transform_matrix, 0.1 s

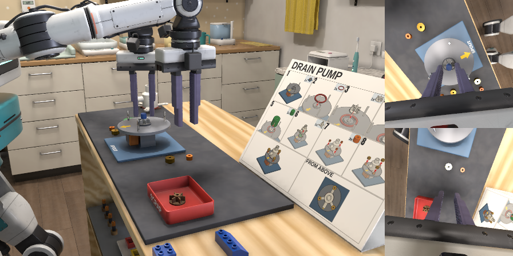R 636 -220 148, 0 0 -100, 91 42 0, 29. L 523 -39 116, 0 0 -100, -100 1 0, 32. Camera 613 -1081 416, 4 95 -32, 100 -4 0
right matrix: -0.424 0.906 -0.002 0.636 0.906 0.424 0.002 -0.220 0.003 -0.001 -1.000 0.148; gripper: 0.029
left matrix: -0.005 -1.000 -0.004 0.523 -1.000 0.005 0.000 -0.039 0.000 0.004 -1.000 0.116; gripper: 0.032

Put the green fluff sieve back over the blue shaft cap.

left matrix: -0.038 -0.999 0.001 0.523 -0.999 0.038 0.000 -0.039 0.000 -0.001 -1.000 0.130; gripper: 0.037
